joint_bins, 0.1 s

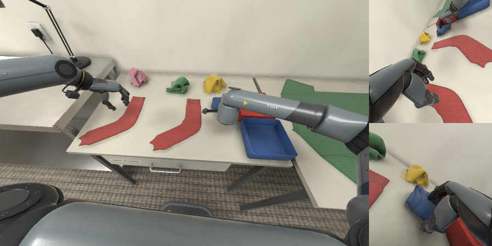R joints 64 59 -72 108 -164 75 -88, 629 -150 832, 41 -11 -91, 88 -23 42, 58, tips 17 10 124, 27 84 125, 6 85 125, -16 83 121. L joints 45 112 -49 125 120 -41 -24, 491 331 933, 0 0 -100, -71 70 0, 36, tips 17 -20 124, 26 -73 125, 6 -73 125, -15 -74 121. Torso joints 565. Base. Head 6 52. Camera 124 8 1313, 61 6 -79, 10 -99 0

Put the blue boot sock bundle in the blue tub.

128 128 128 127 128 127 128 123 128 133 128 128 126 128 128 128 128 128 126 128 128 128 128 128 128 128 128 96 128 128 128 128 128 128 128 128 128 128 128 128 128 128 128 128 128 128
